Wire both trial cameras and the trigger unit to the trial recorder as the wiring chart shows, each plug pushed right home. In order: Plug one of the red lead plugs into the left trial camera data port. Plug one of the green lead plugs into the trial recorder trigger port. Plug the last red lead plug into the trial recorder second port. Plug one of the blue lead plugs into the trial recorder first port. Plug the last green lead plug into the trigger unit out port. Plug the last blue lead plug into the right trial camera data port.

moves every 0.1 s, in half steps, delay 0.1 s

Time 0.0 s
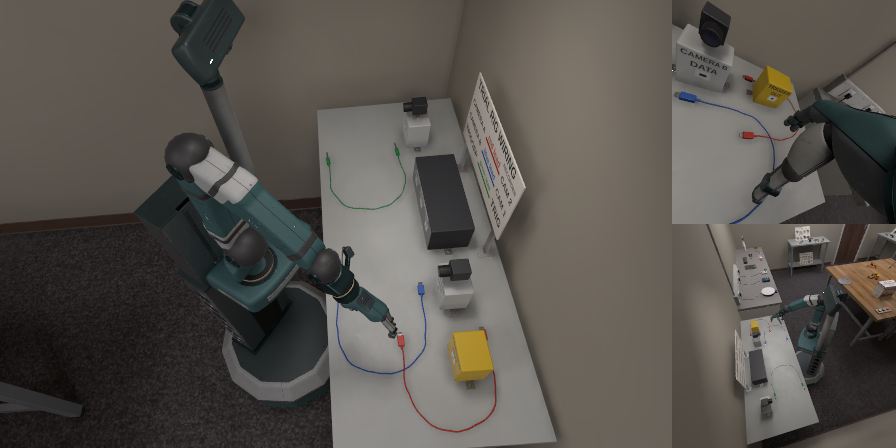C557 R502748343500600500584500446096t515488623i521606624m504606625e411650396

hold
R500496500
R500488500e500488500
R500476500e502474499
R500466500e502462499
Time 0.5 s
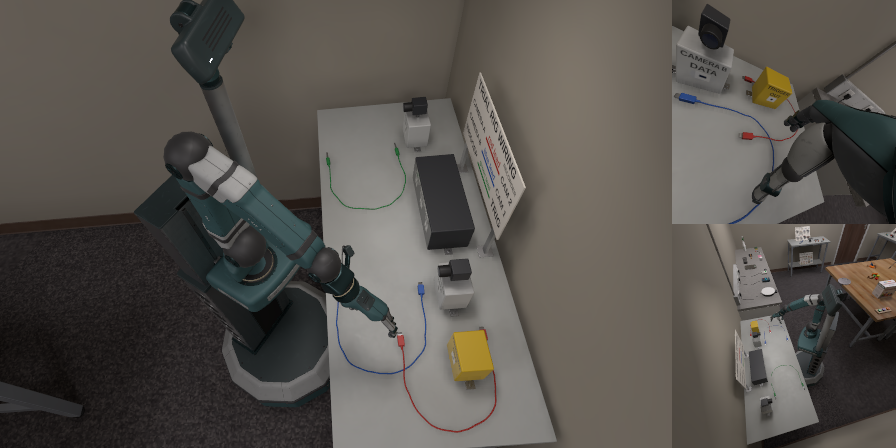C557 R502746343500600500584500446096t515488623i521606624m504606625e411650396

R500456500e498458501
R500446500e495456504
R500446500e495456504
R500452500e498456501
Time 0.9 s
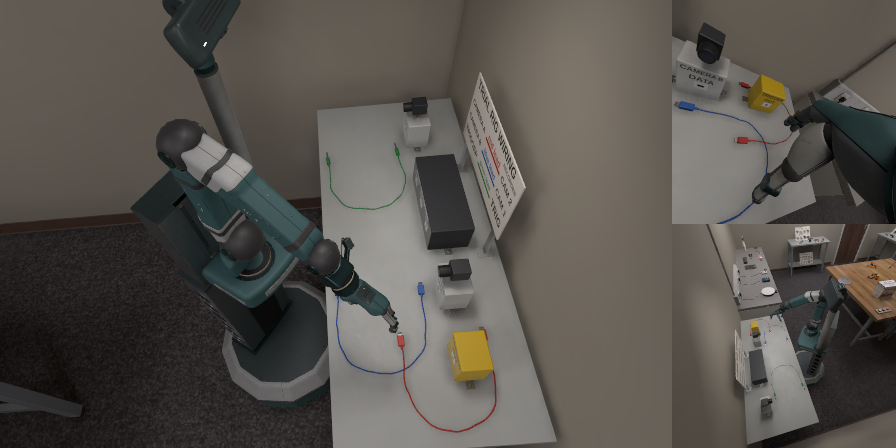C557 R502736344500600501584500446096t515488623i521606624m504606625e411641396

R500456500e500456500
R500456500e500456500
R499456498e500456500
R499458498e502456499
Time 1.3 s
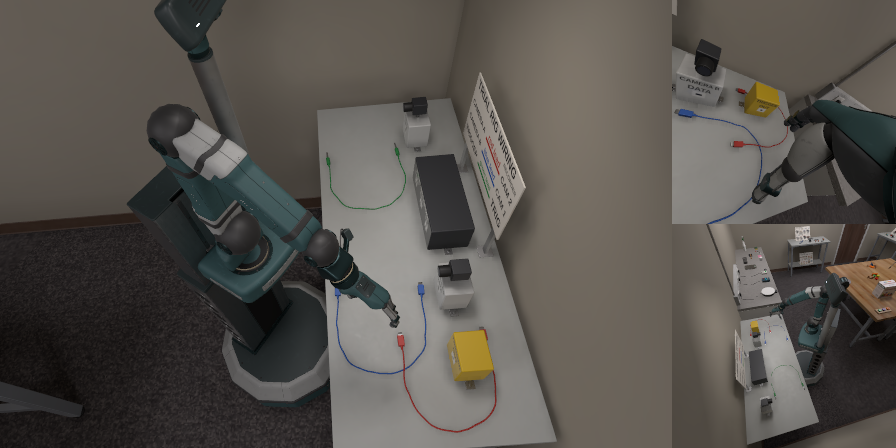C557 R502727344500600501584500446096t515488623i521606624m504606625e410632396

R500458500e502456499
R500456500e500456500
R500456500e500456500
R500458500e500456500
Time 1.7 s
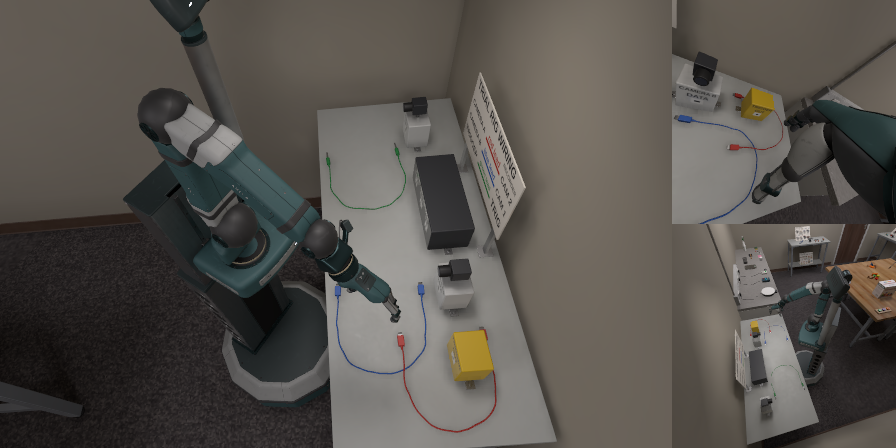C557 R502718343500600500584500446096t515488623i521606624m504606625e410623396

R500458500e500456500
R500456500e500456500
R500456500e500456500
R500456500e500456500
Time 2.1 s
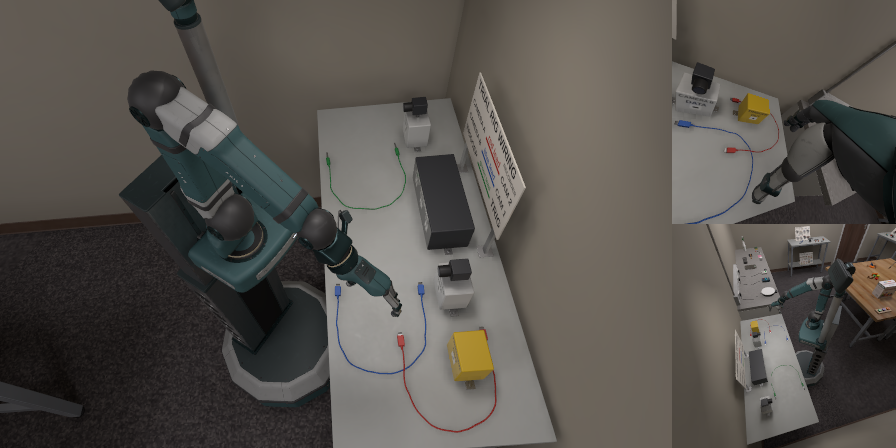C557 R502709343500600500584500446096t515488623i521606624m504606625e410614396

R500460500e502456499
R500470500e506456495
R500482500e506470495
hold
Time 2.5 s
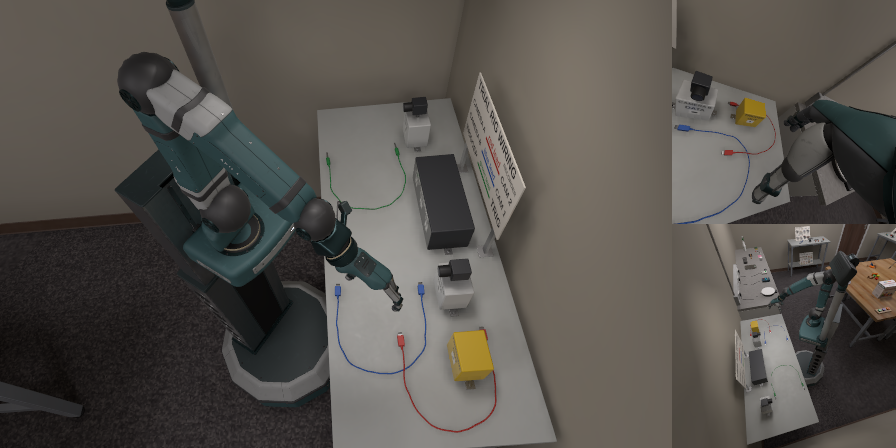C557 R502702343500600500584500446096t515488623i521606624m504606625e411605396

hold
hold
hold
hold
hold
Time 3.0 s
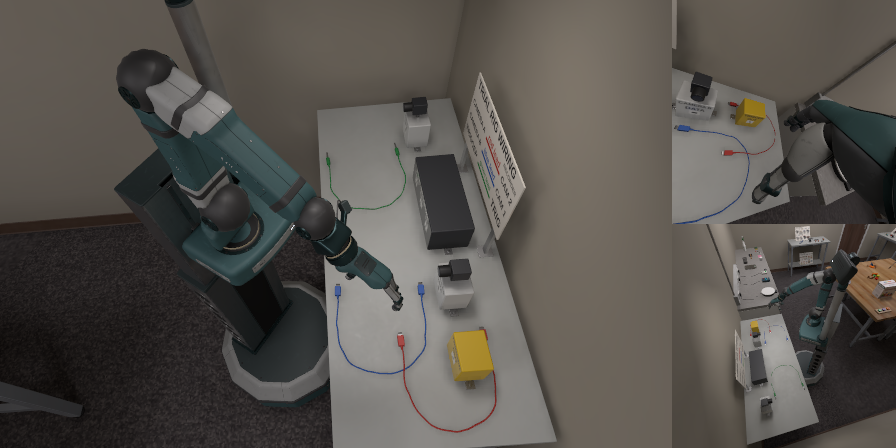C557 R502701343500600500584500446096t515488623i521606624m504606625e411604396

Ri498500500m500487500
Ri496500500m500461491
Ri495500500m501444468
Rm502454454
Ri498500500m502477460
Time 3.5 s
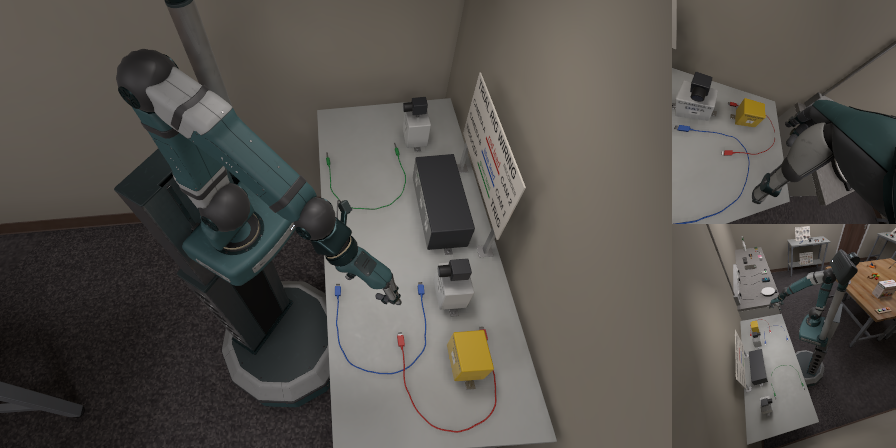C557 R502701343500600500584500446078t515488623i517605624m505556606e411604396

hold
hold
Rm500499498
R502504499503504500500t500509501i499491501
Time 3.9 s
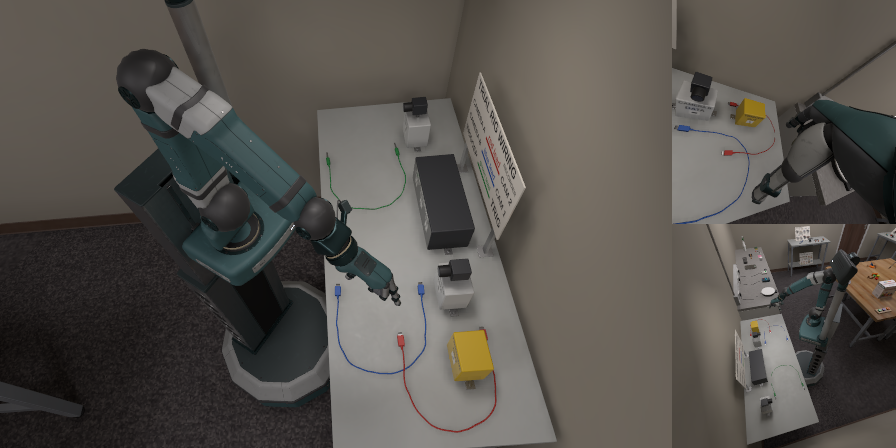C557 R502701343500600500584500446072t515488623i516605624m506544575e411604396

R505514496511512502500t500511501i499489501
R508530494522524506500t500514501i500486501
R516550491536542508500t500512500i500487500
R520566487544556512500t500513500i500487500
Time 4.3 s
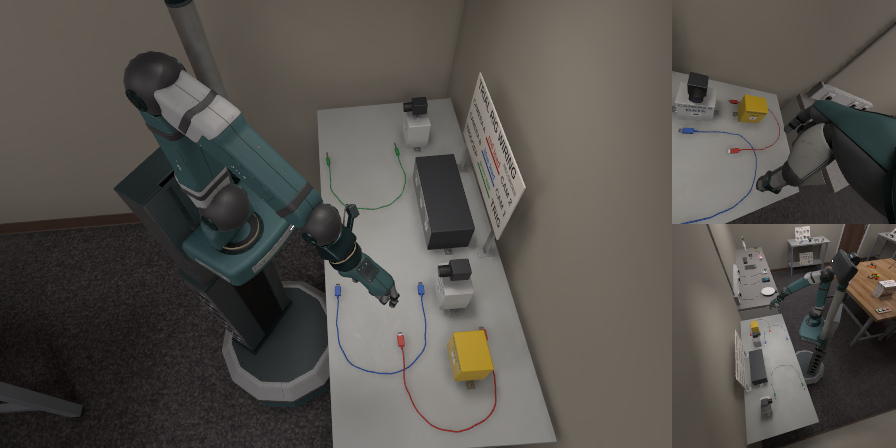C557 R503706343498599511577509437052t515501624i515592625m506543575e415603393

R522576486548566517500t500503500i500498500
R520578487544570519500t500514500i501488500m500500498
R519578488541572522500t500501500i500498500m500501500
R517576490535574524500t501513499i501486499m500500498
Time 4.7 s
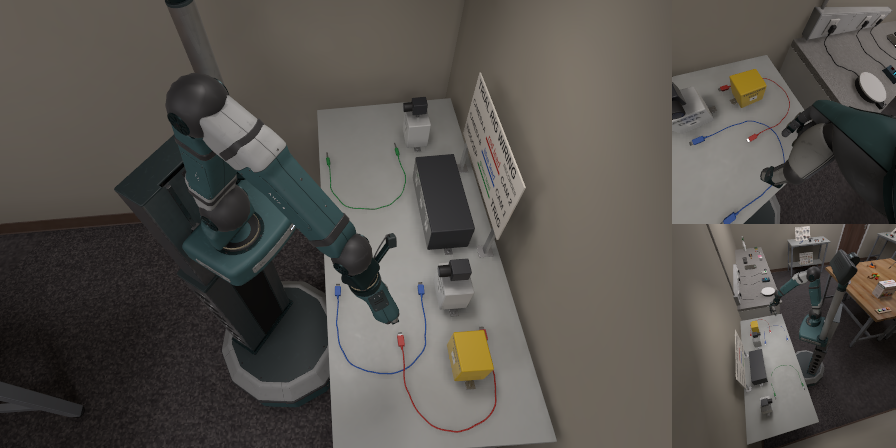C557 R508721342500590544539540417034t515513625i515580626m506543574e434605381

R518578491532576526500t500499500i500502500m500500501
R518578491527576530500
R520578493522576533500
R519576496517576537500
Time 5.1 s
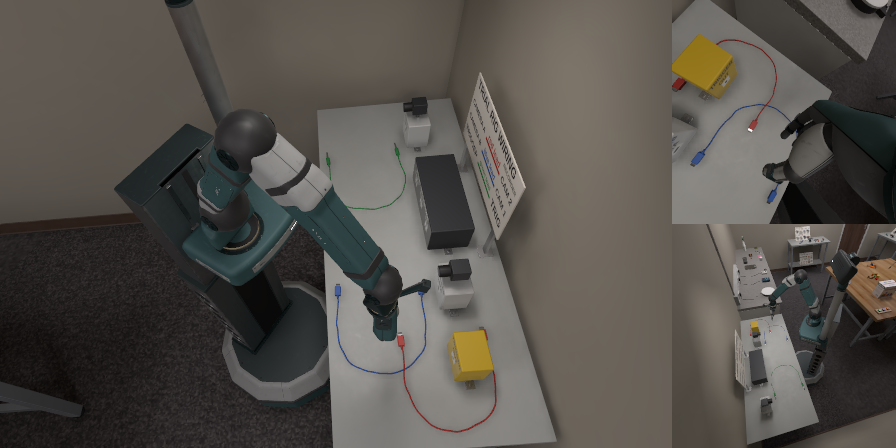C557 R512737341511579560483561422032t515514625i516579625m506543574e452614369

R520576497513576540500
R522574499508576544500
R522574499500574547500
R524574499494570549500
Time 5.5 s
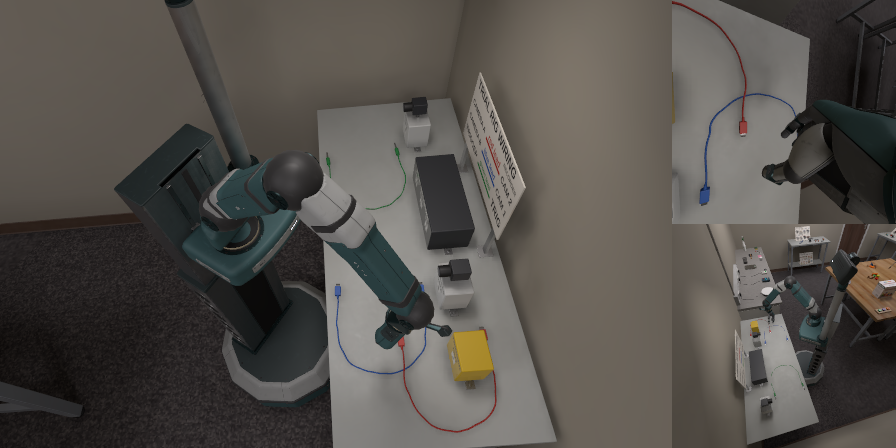C557 R516752340519580557430552451033t515513625i516580625m506543574e470628360

R526574501489568553500
R523568501487560552500
R520560500485550546500
R514548499483540538500
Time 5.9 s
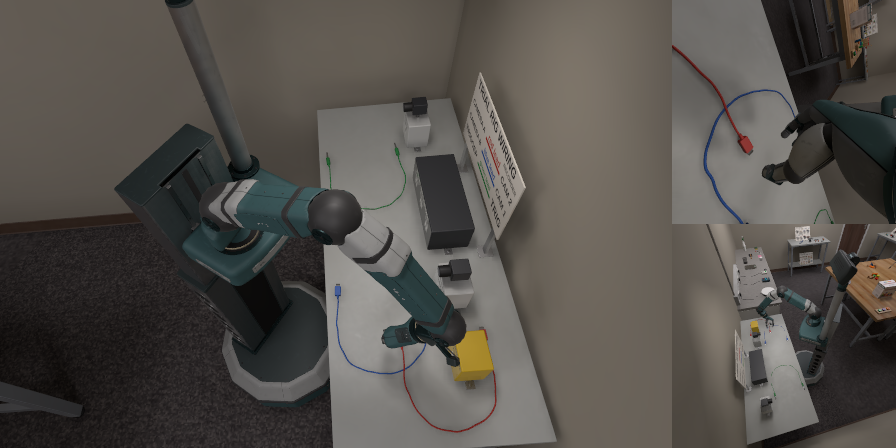C557 R521767340511590543402518487033t515513625i516580625m506543574e485649355

R510532500487528527500
R507520500492516516500
hold
hold
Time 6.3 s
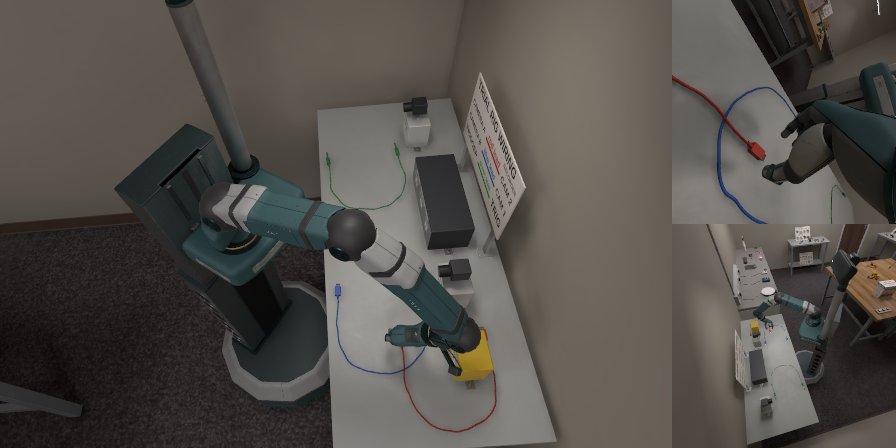C557 R523773340501594534400500504033t515513625i516580625m506543574e491663354

R499500498500500500500
hold
hold
hold
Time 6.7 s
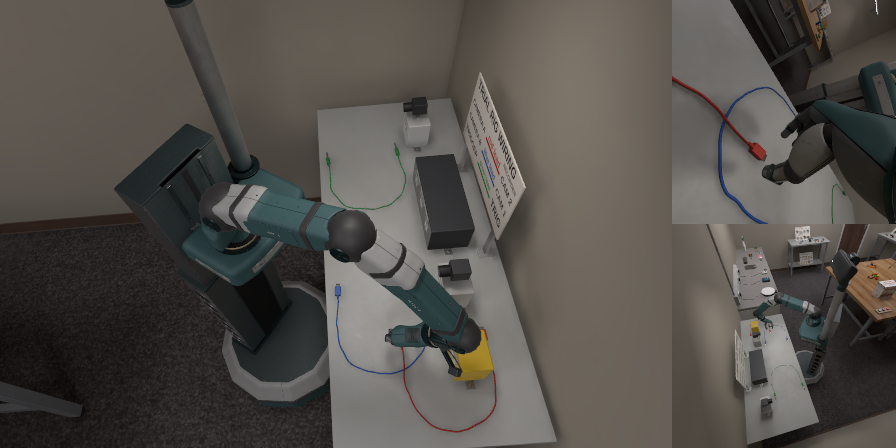C557 R523774340501594534400500504033t515513625i516580625m506543574e491664354

R495520496509494498500t500505500i500495500
R491540494516488498500
R493548498512490499500t500505500i500495500
R500538503504496499500t500504499i500496499
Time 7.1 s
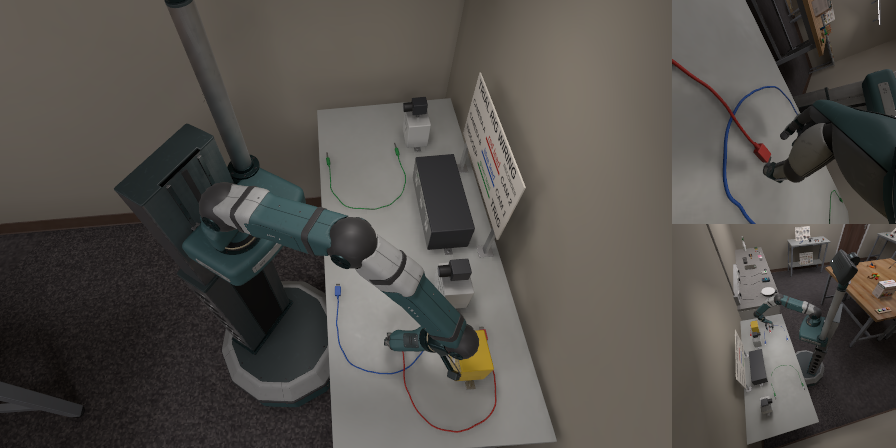C557 R522779339500591540400500499027t515517625i516576626m506543574e492668353

R501522504t501512498i501488498m500500497
R500508503t500503500i500496500m500500499
Rt499498501i499503501m500500501
Rm500500502
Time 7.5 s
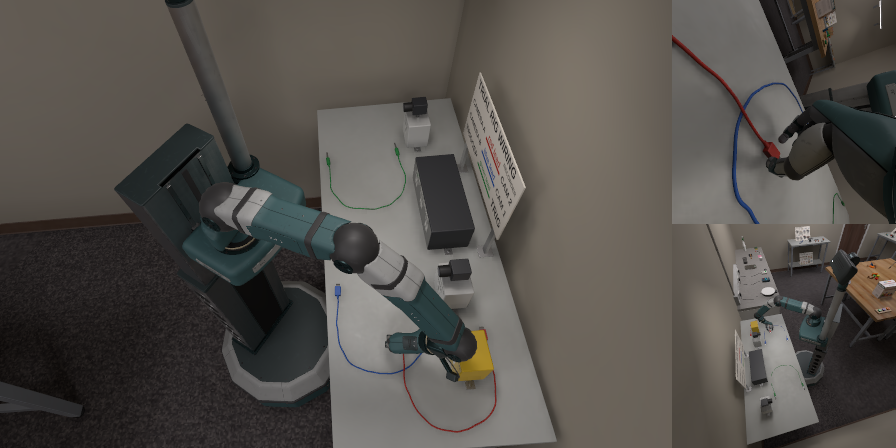C557 R522783340499591541400500498017t516524624i516569625m506543573e493673352

hold
R500502500t500499500
R500506500
R500508500
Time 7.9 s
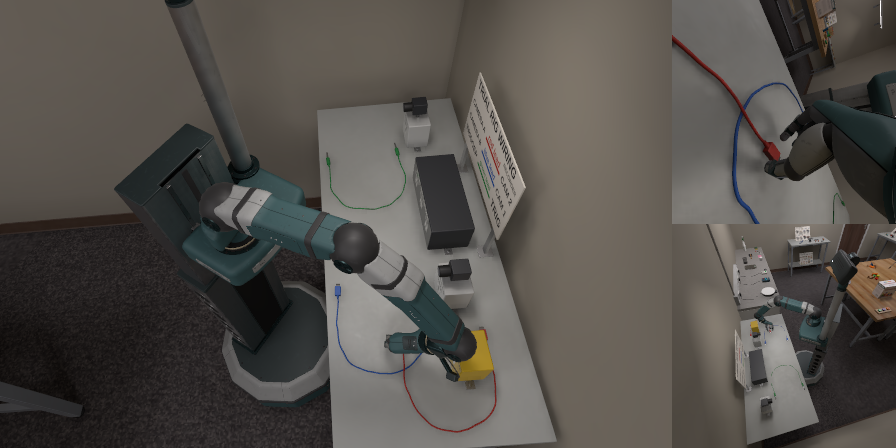C557 R522783340500591541400500498024t515520625i515574626m506543574e493673352

R500508500
R500506500
R500506500
R500506500
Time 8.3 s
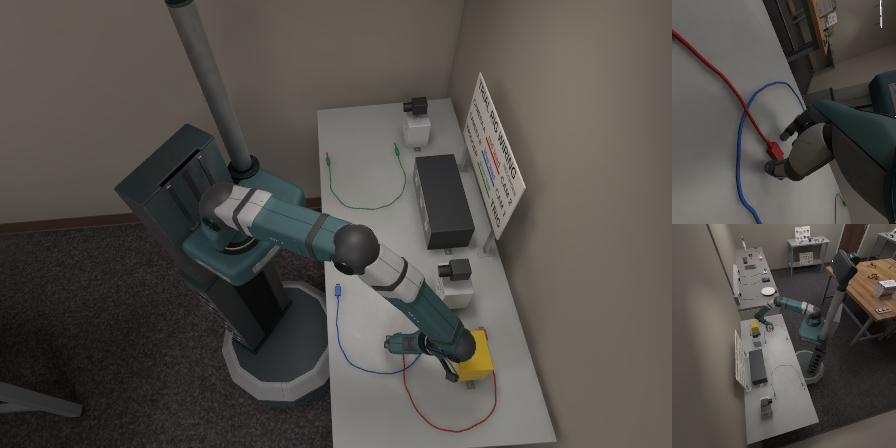C557 R522785340499591541400500498024t515520625i515574626m506543574e493674352

R500508500
R500510500
R500500500
Rt501499500
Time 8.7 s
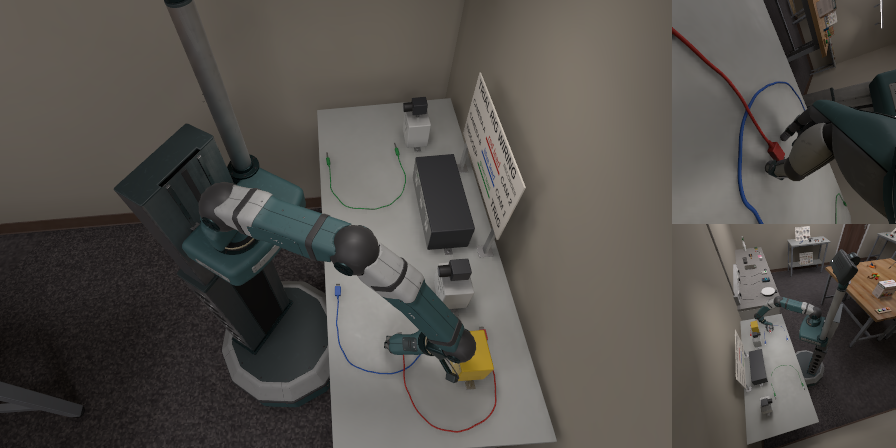C557 R522785340500591541400500498023t514520625i514574625m506543574e493675352

hold
hold
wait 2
R500500500t500505500i500494500
R500498500
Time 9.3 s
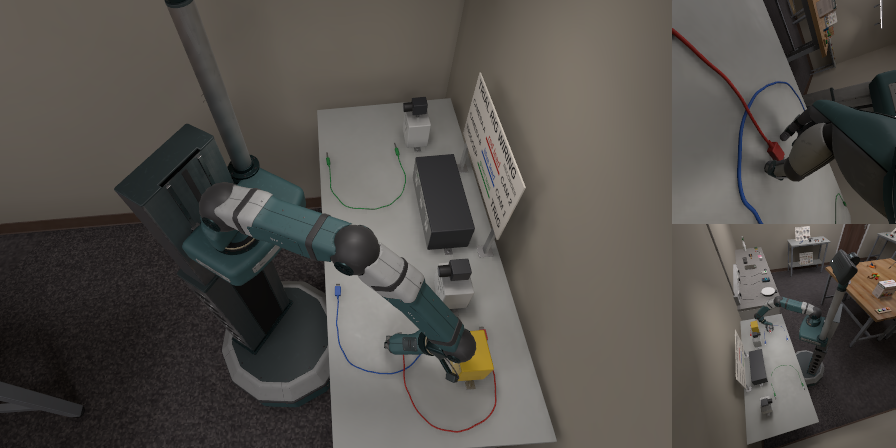C557 R522785340500591541400500498024t515520625i515574626m506543574e493674352

Rt500505500i500493500
Rt500505500i500494500
Rt500505500i500494500
Rt500505500i501493500
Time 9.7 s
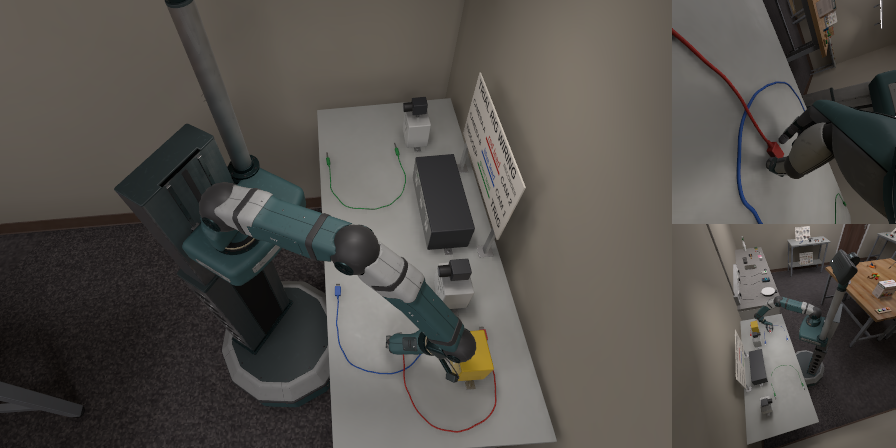C557 R522785340500591541400500498015t515525625i515567626m506543574e493674352

Rt500505500i501493500
Rt500505500i501493500
Rt500501500i500497500
R500502500t501506498i501493497m500500499
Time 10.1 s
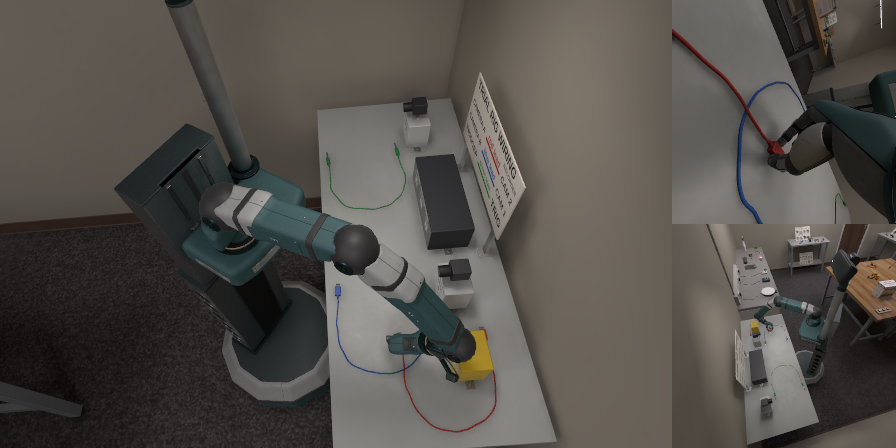C557 R522784340500591541400500498007t515530625i516560626m506543574e493674352

Rt501512496i502487495m500500497
Rt502517495i503484494
Rt501516495m500500497
Rt501516495m500500497
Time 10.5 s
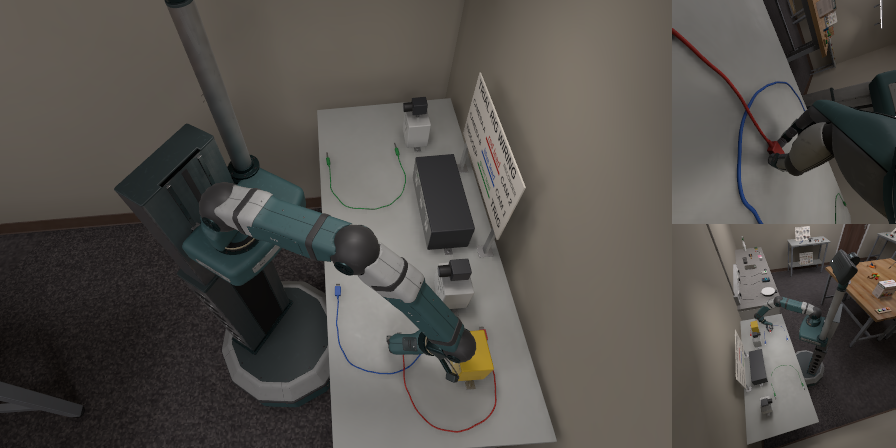C557 R522785340500591541400500498005t515531624i516559625m506544572e493674352

Rm500500497
Rm500500497
R500498500t502519494i502481493m500500497
R499482498495502496500t503528489i504472487m500500497
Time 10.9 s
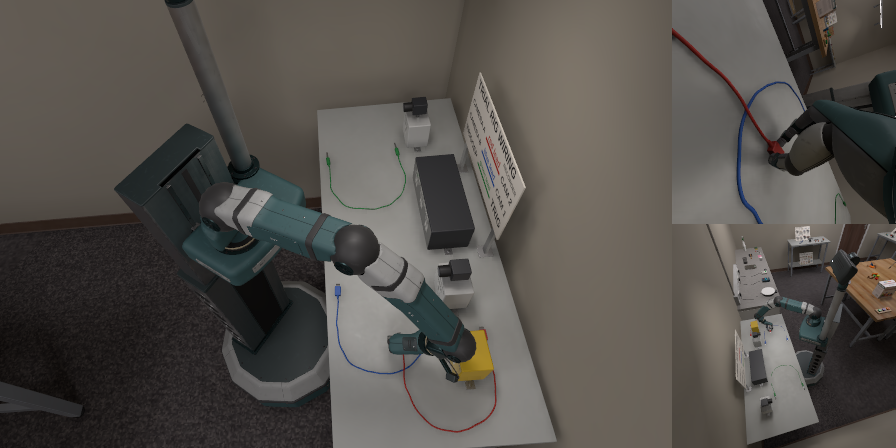C557 R522785340499591541400500498005t515531624i517559626m506544569e493674352

R496460495490506493500t504530487i505471485m500500497
R492426493483512488500t504531487i506470485m500500497
R493402490478516481500
R498386487475518476500
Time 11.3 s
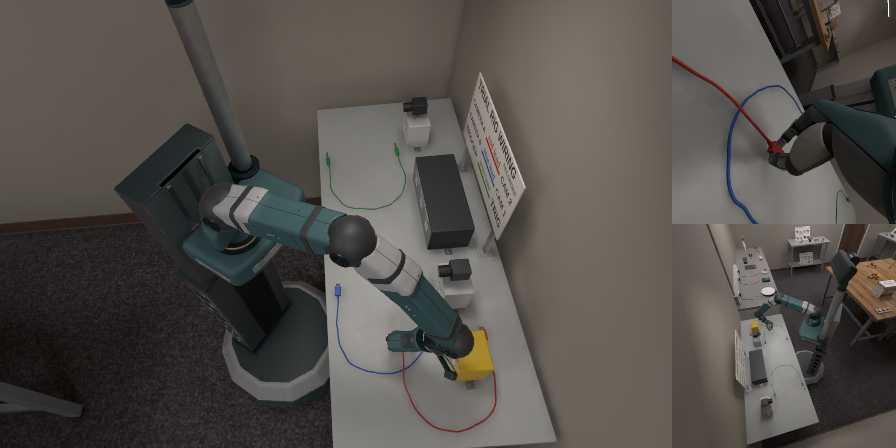C557 R521777338506594535400505503004t515532624i516558625m506544565e490663353

R505384484474518472500m500501498
R517386480475516469500
R528390477475514466500
R539396476475512463500
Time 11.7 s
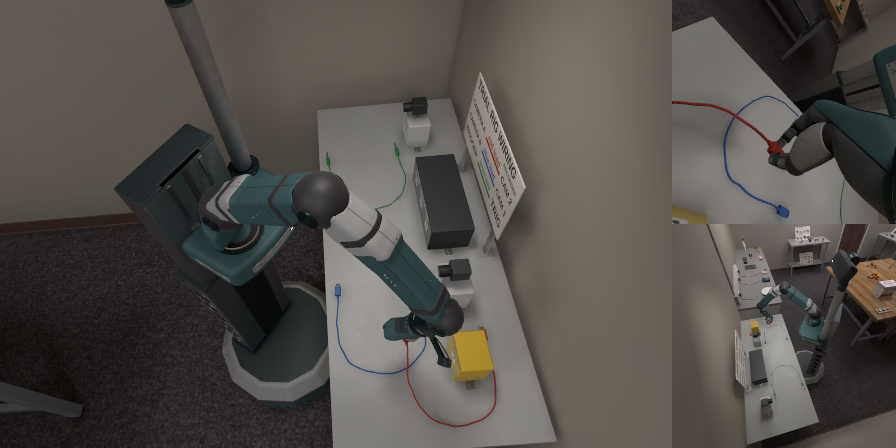C557 R523754334528595515404527512004t515532624i516558625m506545563e478637359

R545400474476510461500
R550402473476510461500
R551404472477508459500
R557406475477506459500
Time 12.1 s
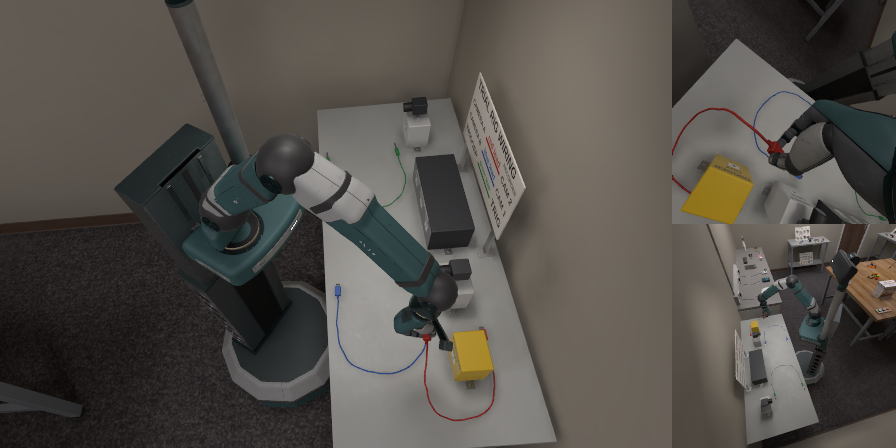C557 R533732328554584496416554512005t515532624i516558625m506545562e465622365

R560408480479504458500
R566410488480502460500
R572412496481500462500
R575416504483496463500
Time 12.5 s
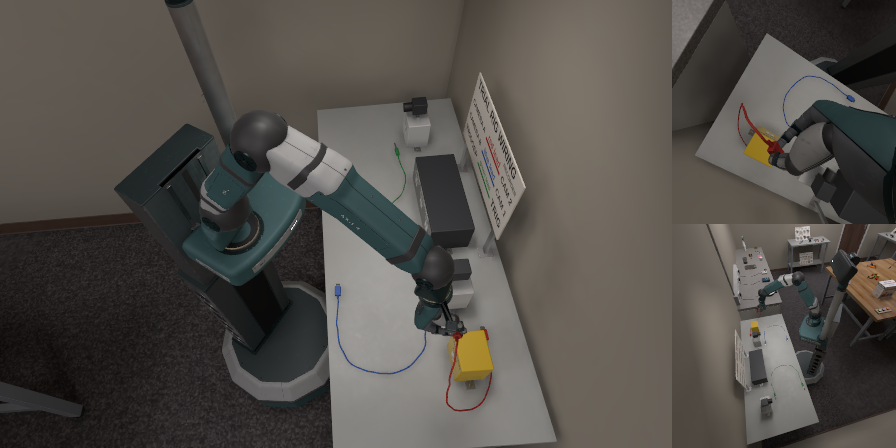C557 R546712324575564483436576505005t515532624i516558625m506545562e457615371

R577420510483492463500
R580422513484492465500
R582422516485492466500
R582420519485490466500
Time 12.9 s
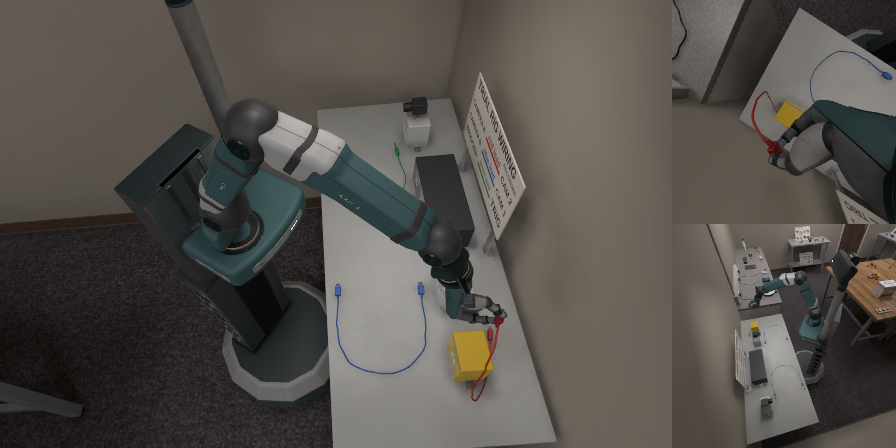C557 R563695325589541480457590493005t515532624i516558625m506545562e455613375

R578420524484490465500
R569420536485490464500
R559420549485488464500
R543420565487486465500
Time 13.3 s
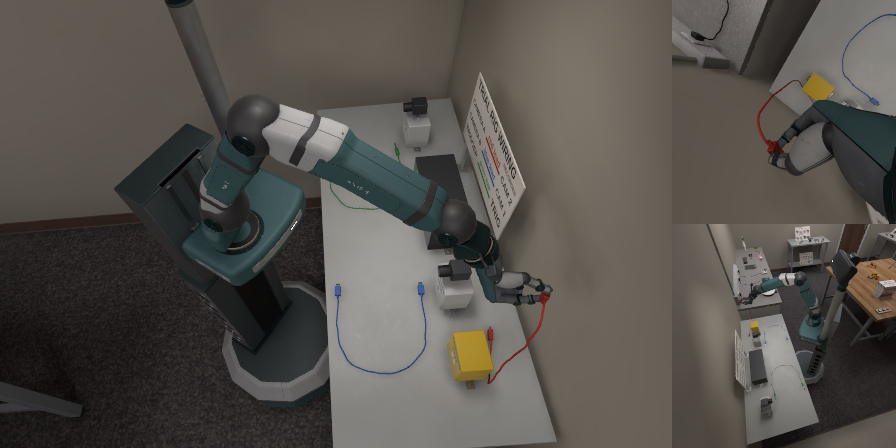C557 R579677330597516483481596481005t515532624i516558625m506545562e456613377

R530424575489486468500
R518430578493486473500
R512434573495488476500
R507440567496488481500
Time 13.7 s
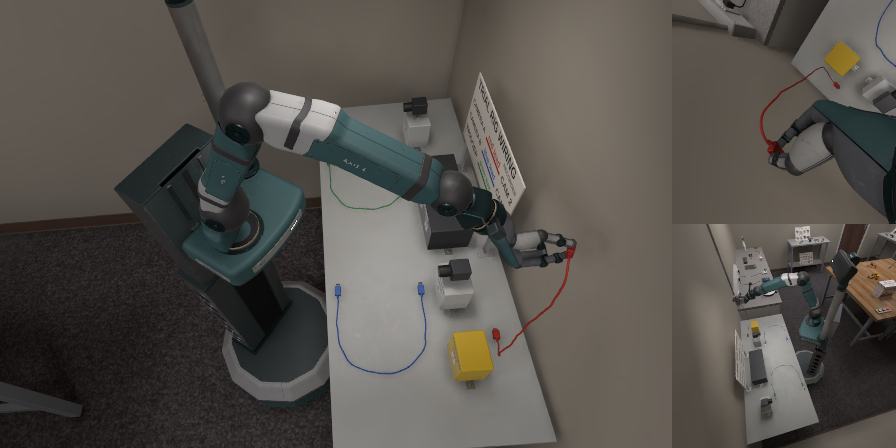C557 R586661344599493492505596473005t515532624i516558625m506545562e452611382

R502444560495490484500
R498450551498492487500
R497458542498494491500
R496464535498494494500
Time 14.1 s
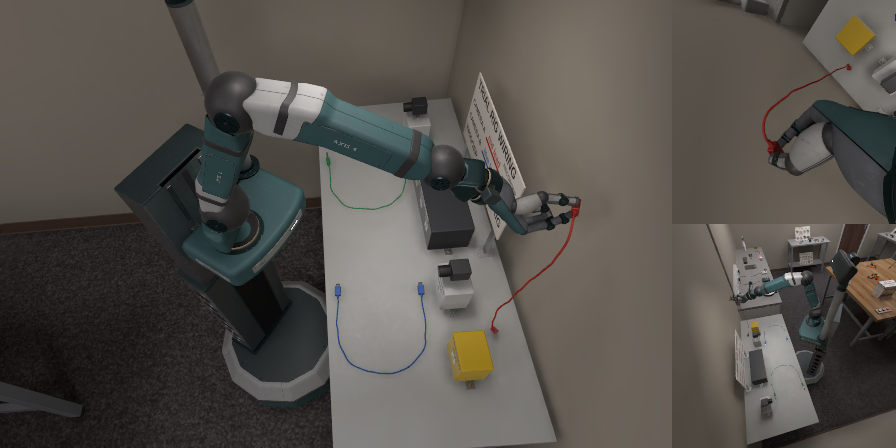C557 R586648357598481499518594471005t515532624i516558625m506545562e447608385

R497470530499494496500
R498476521499496496500
R498484514
R499492508
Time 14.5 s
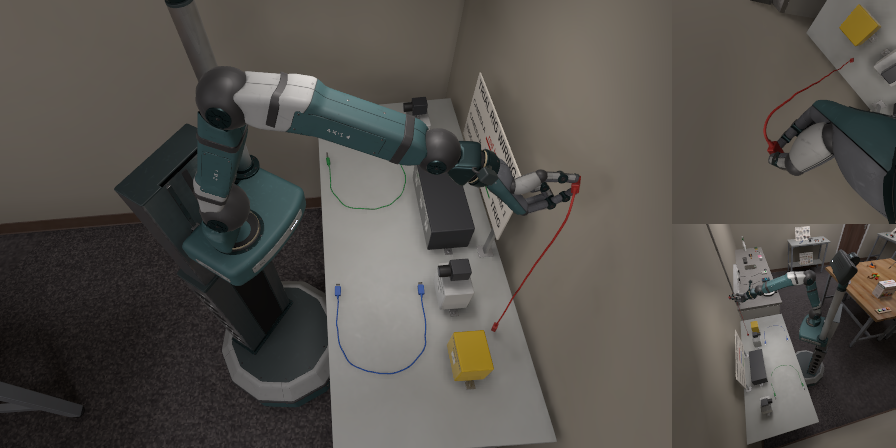C557 R586642363597477503522593471005t515532624i516558625m506545562e444607387

hold
hold
hold
hold
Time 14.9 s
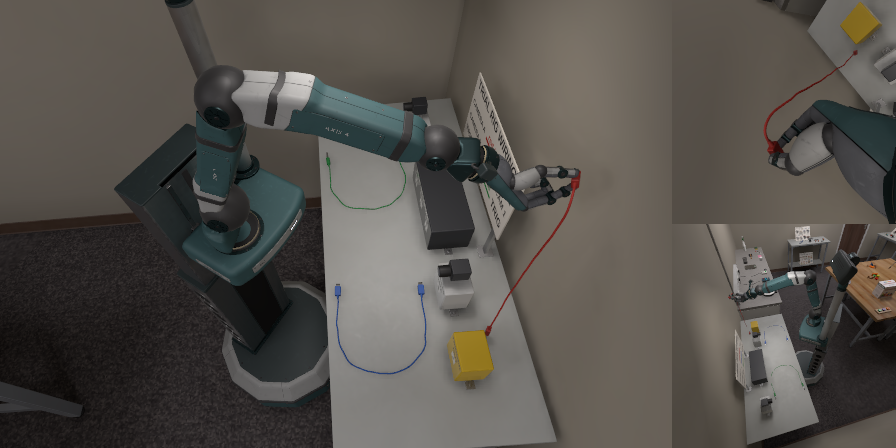C557 R586641364597477503523593471005t515532624i516558625m506545562e443607387

hold
hold
hold
hold
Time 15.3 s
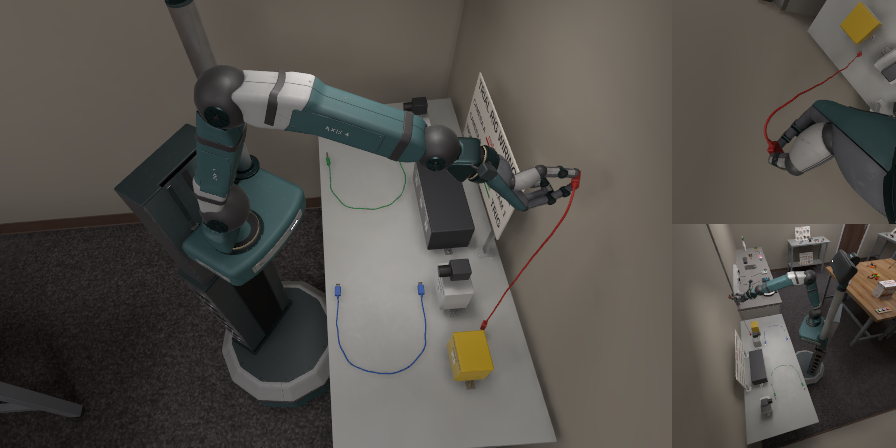C557 R586641364597477503523593471005t515532624i516558625m506545562e443607387

hold
hold
hold
hold
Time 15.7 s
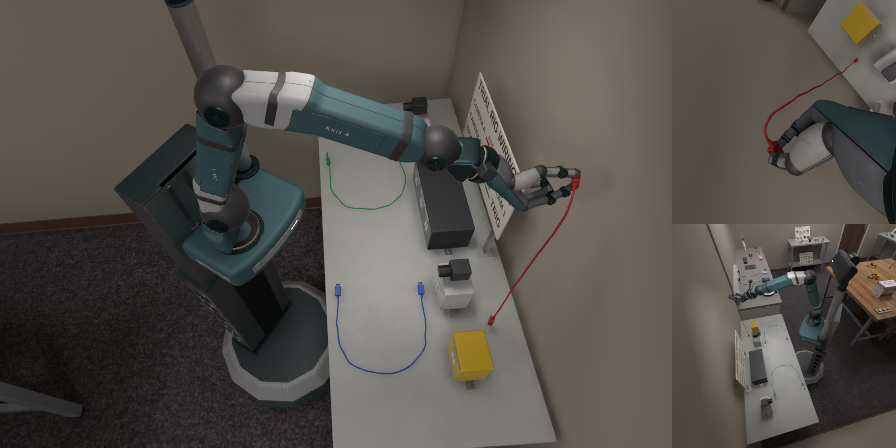C557 R586641364597477503523593471005t515532624i516558625m506545562e443607387

Rt505531486
hold
hold
hold
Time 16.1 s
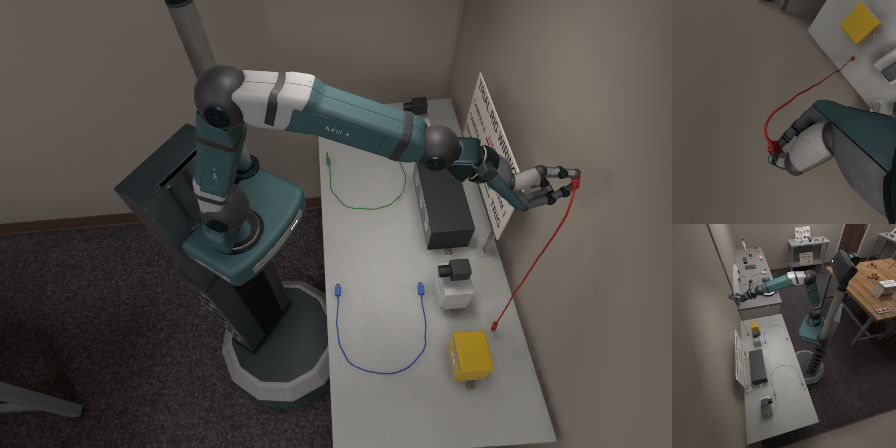C557 R586641364597477503523593471004t516532624i516558626m506545562e443607387

hold
Rt502530488
hold
hold
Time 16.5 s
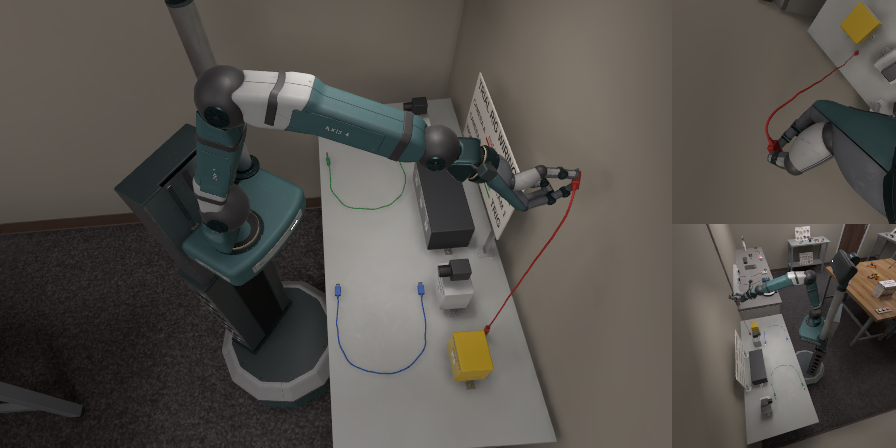C557 R586641364597477503523593471004t518533624i516559626m506545562e443607387

hold
hold
hold
hold
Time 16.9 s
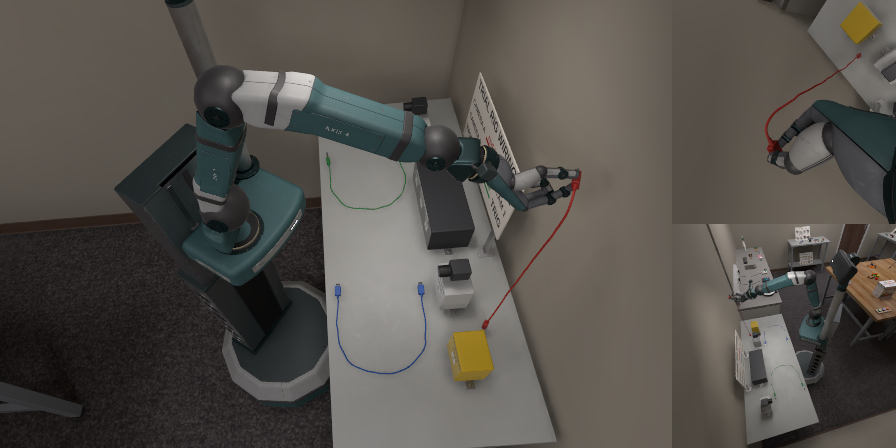C557 R586641364597477503523593471004t517532624i516559626m506545562e443607387

hold
hold
hold
Rt501530487
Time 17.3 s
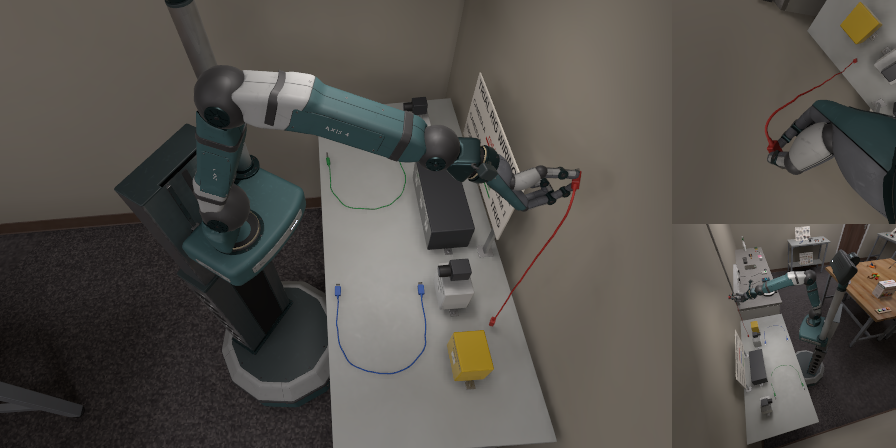C557 R586641364597477503523593471004t517532624i516559626m506545562e443607387

hold
hold
hold
hold
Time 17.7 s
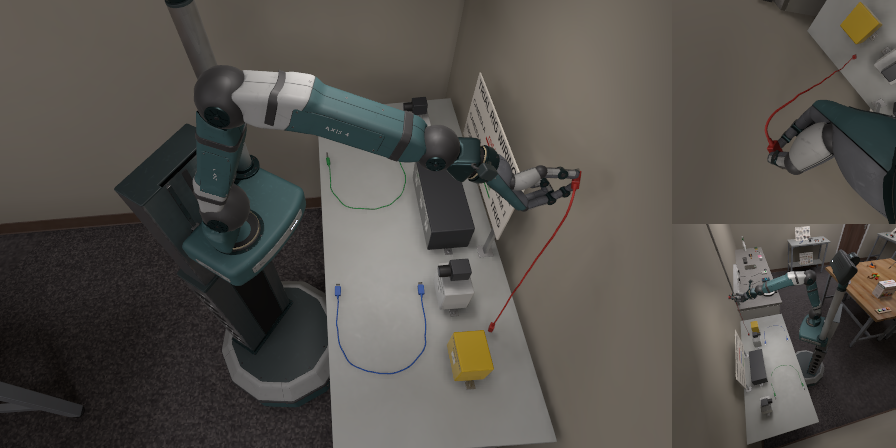C557 R586641364597477503523593471004t517532624i516559626m506545562e443607387

hold
hold
hold
hold
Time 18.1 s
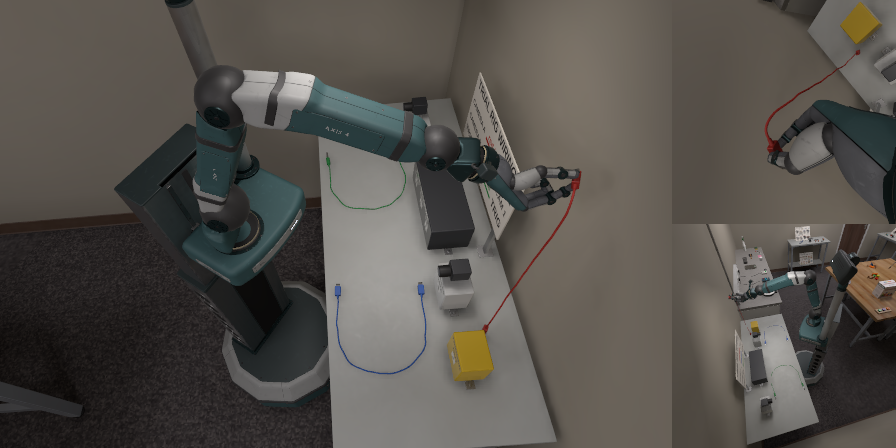C557 R586641364597477503523593471004t517532624i516559626m506545562e443607387

Rt500530487i506469484
hold
hold
hold
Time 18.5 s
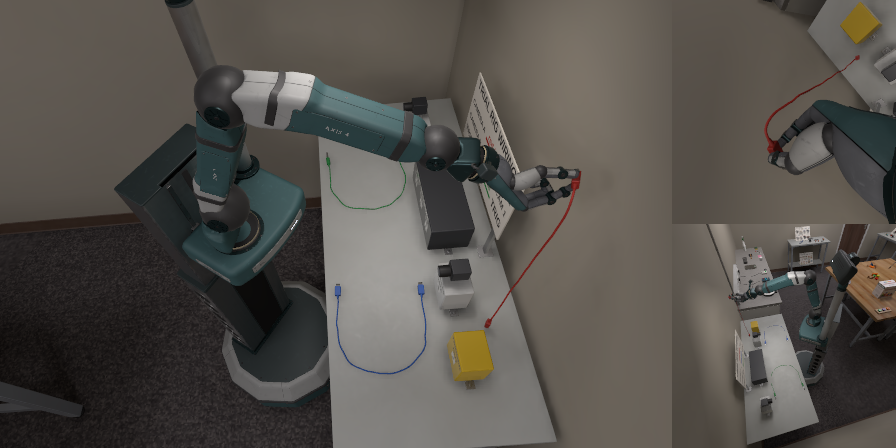C557 R586641364597477503523593471004t516532624i516559626m506545562e443607387

hold
hold
hold
hold
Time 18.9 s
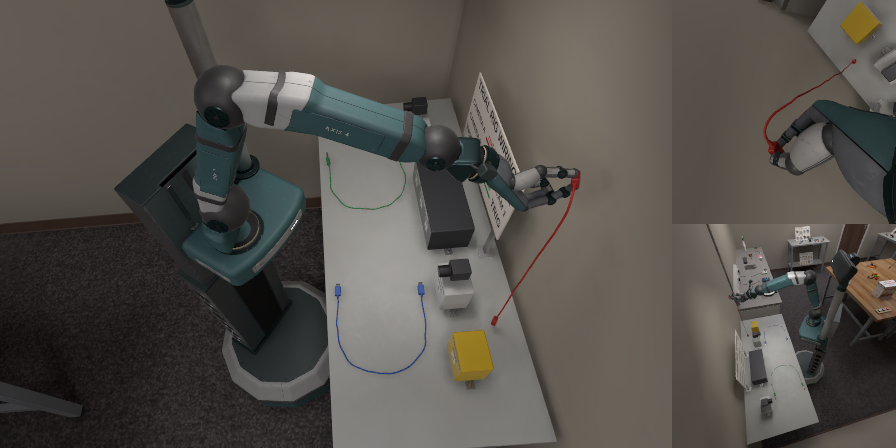C557 R586641364597477503523593471004t513533624i516559626m506545562e443607387

hold
hold
Rt506529487
hold
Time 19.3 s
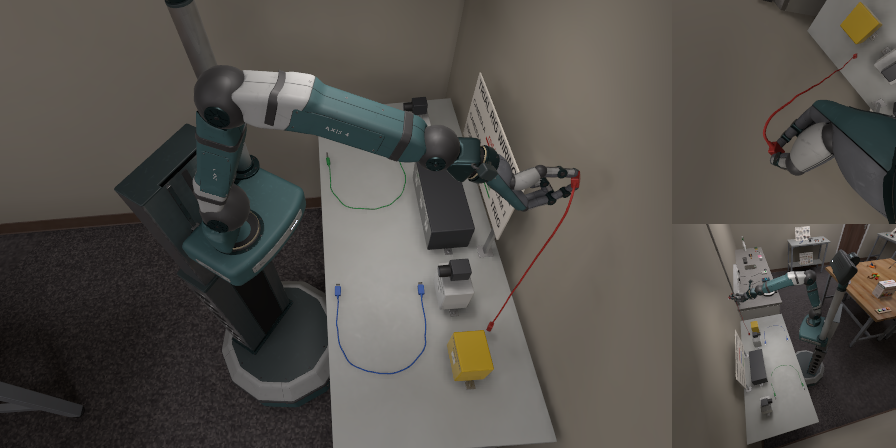C557 R586641364597477503523593471004t513533624i516559626m506545562e443607387

hold
hold
hold
hold
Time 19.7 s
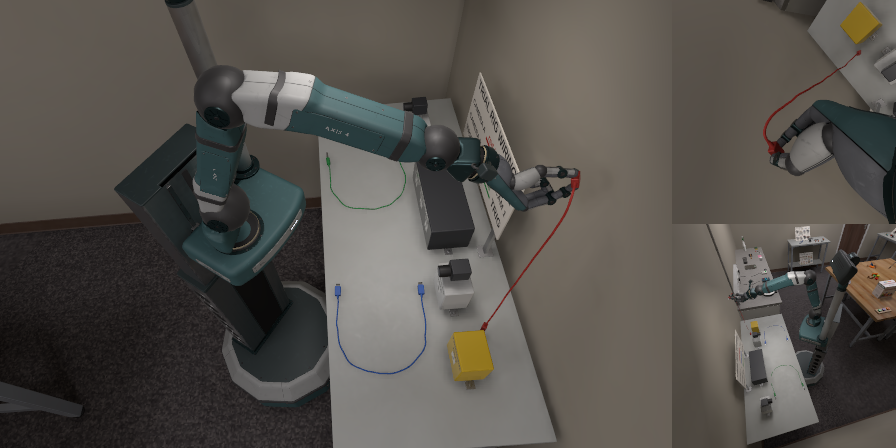C557 R586641364597477503523593471004t513533624i516559626m506545562e443607387

hold
hold
hold
hold
